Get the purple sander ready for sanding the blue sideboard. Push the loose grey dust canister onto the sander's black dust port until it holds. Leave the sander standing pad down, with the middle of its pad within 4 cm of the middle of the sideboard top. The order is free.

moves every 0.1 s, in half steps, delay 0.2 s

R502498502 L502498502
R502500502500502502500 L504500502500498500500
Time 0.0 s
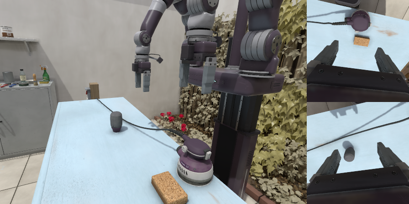C516 R487546448500600500543500410094e522432471 L531529371500600500543500410094e571419394

R496502500 L502504502498492502500
R492506499500506504500 L502512500498484502500
R488508499499512508500 L504520500498476502500
R486514499499516512500 L508526499496468502500
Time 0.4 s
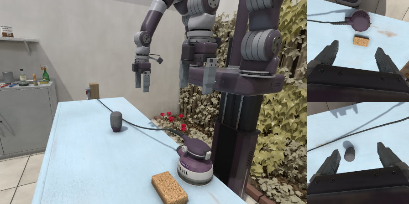C516 R486546448499600500541501409094e521433470 L531530372499600500549500413094e571419393

R486520501501518514500 L510528501494466502500
R484524501501520514500 L510528503494464504500
R482522501501522514500 L510526503496464504500
R482522501499522516500 L508526503496464504500
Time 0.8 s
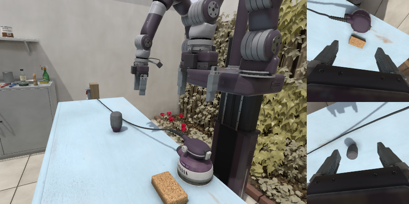C516 R482551448490599501529504404094e520435468 L532536371498600496568498427094e568421392

R482522501499520516500 L508528501496464504500
R482522501501520516500 L508526503494464504500
R480520499501522516500 L510526503494464502500
R480520501501522516500 L510526503496464502500
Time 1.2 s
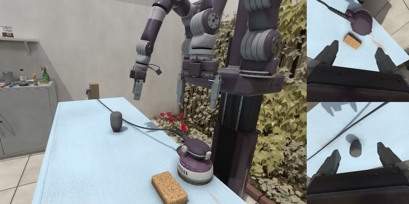C516 R478556448480598504513507401094e520440467 L534542372497600492585499448094e565424391

R480518501499522516500 L508528501496464504500
R480520501499522516500 L508528501494464504500
R480518499501520516500 L508526501494464504500
R482520499501520516500 L508526501496464504500
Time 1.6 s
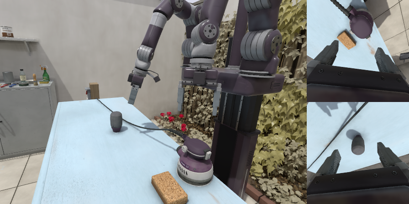C516 R473561448470595508496507400094e521447466 L535549372498599488596499472094e562427391

R482518501501522516500 L508526501496464502500
R480518501501522516500 L508526503494464502500
R480520501499520516500 L508526503494464504500
R480520501499520516500 L508526503496464504500
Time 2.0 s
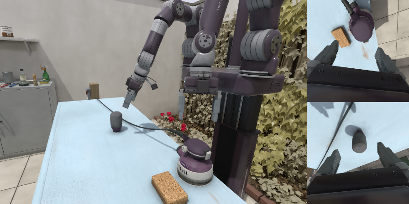C516 R469565448462591515480507402094e522455464 L537555372499599485600500498094e561433392

R480520503501522516500 L510528503496464504500
R480520501501522516500 L510530501494464504500
R480522501501520514500 L508530501494464504500
R482518503501518514500 L508526501496466504500
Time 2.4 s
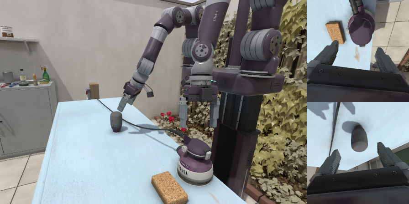C516 R464570448455587521464504407094e521464462 L538561372501598481597504525094e561440393

R486514503499516512500 L508524503496468502500
R492510503499512510500 L508518503496474502500
R494506502500508506500 L506512504498482502500
L506504502500490502500
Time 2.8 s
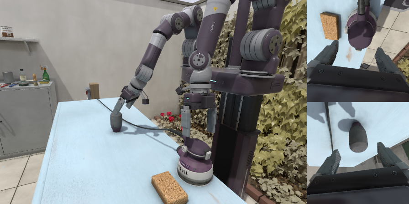C516 R461574448451583527453501412094e520470460 L539567372504598479588506546094e561446394

hold
hold
hold
hold
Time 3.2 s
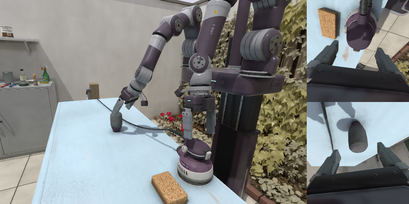C516 R460574448450582528451501413094e520471459 L540567372504598479586507550094e562447394

hold
R502498502 L502498504
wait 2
R502500502
R496506504 L504504500
R491516509 L506514498
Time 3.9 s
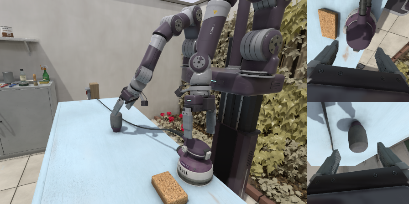C516 R460574448450582528451501413094e520471459 L540567373504598479586507550094e562447394

R483530513500502502500 L506528494498500500500
R479540515 L503538492
R479542515 L505540492
R477540516 L507540491
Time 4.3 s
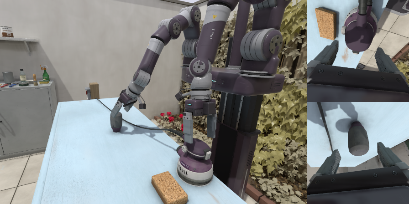C516 R457580450450582529450501413094e517477459 L541573371505598478586507550094e561452393

R477540516 L506538494
R479538515 L504534494
R483530513 L504526496
R489520511 L502516496
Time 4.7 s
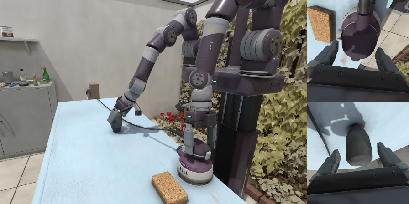C516 R452589453450582529450501413094e513485460 L542582369505598478586507550094e560460391

R494510506 L502508500
R500502502
hold
R502496500498500500460 L502498500500500500460
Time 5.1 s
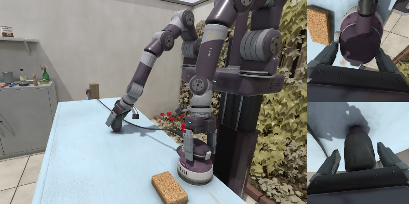C516 R450592455450582529450500413094e511488461 L542584369504598478586507550094e559462391

R502498502498500500460 L502498500500498500460
R502500502500500500460 L502498502500498500460
R502500502500500500490 L504500504500500500490
R502500502500500500490 L504500502500502498490
